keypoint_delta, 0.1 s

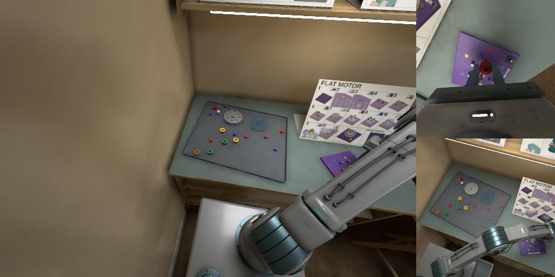R 687 618 332, 1 100 0, 62 0 -78, 27. Base. Camera 682, 0 80 60, 100 0 0

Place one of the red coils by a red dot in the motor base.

R500505500504500496497500504 B500500500
